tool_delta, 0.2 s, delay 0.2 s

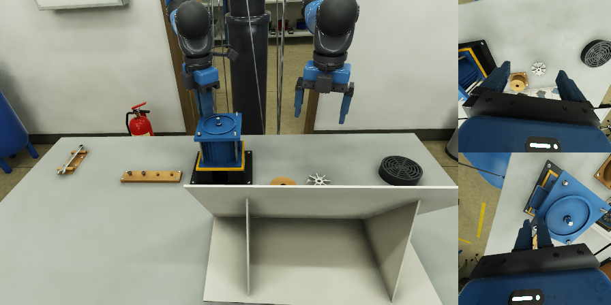R -86 359 629, 0 100 0, 57 0 -82, 15. L 201 355 574, 0 100 0, 92 0 -38, 94. Camera 525, -4 63 78, 100 6 0

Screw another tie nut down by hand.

R500501494500500497500 L499501501500500500500
